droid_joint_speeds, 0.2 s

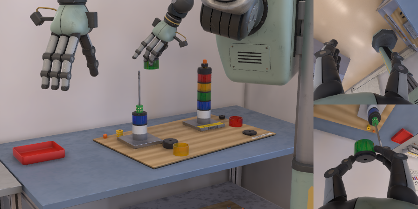R joints 92 75 -79 128 -81 -18 56, 525 -353 319, 52 -2 -85, 9 100 3, 51, tips 0 -36 145, 23 27 146, 0 33 146, -23 78 144. L joints 14 130 -6 127 -72 37 -144, 338 445 406, 0 0 -100, 0 -100 0, 126, tips 0 76 145, 23 -74 147, 0 -74 147, -23 -74 147. Torso joints 796. Base. Camera -246 1357 608, 39 -89 -24, -92 -40 0

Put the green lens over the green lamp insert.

[0.74, -0.54, -0.86, -0.13, 0.10, 0.00, 0.46, 0.72, 0.000, 0.000, 0.000, 0.000, 0.000, 0.000, 0.000, 0.000, 0.000, 0.000, 0.000, 0.000, 0.01, 0.01, 0.00, 0.01, -0.01, 0.01, 0.00, 0.00, 0.000, 0.000, 0.000, 0.000, 0.000, 0.000, 0.000, 0.000, 0.000, 0.000, 0.000, 0.000, -0.004, 0.000, 0.000, 0.00]
